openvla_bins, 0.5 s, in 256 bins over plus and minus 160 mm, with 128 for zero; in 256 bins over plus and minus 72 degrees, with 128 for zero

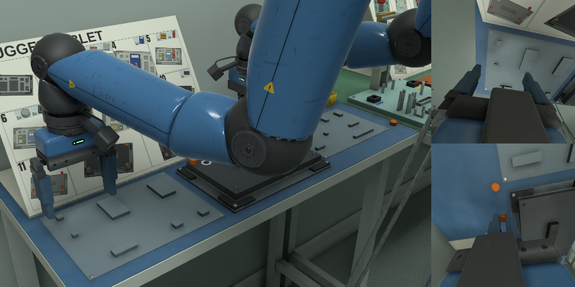R 74 -47 1076, -1 89 45, 63 35 -69, 16. L -215 85 761, 0 89 45, 78 -28 57, 94. Base. Camera 487, 0 -89 -45

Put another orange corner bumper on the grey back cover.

115 159 37 128 128 128 1 128 128 128 128 128 128 255 128 128 128
